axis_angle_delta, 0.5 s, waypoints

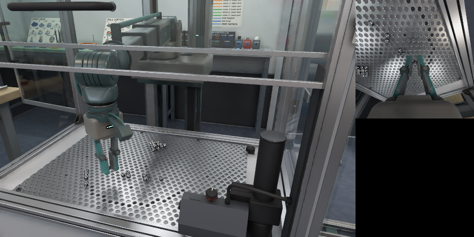R 782 115 48, 0 0 -100, 85 -52 0, 11. Camera 1221 408 382, -88 -25 -39, -27 96 0

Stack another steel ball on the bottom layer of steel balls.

position: -12.9 4.9 0.5; rotation: 0.00 0.00 1.00 36.8; gripper: 0.9
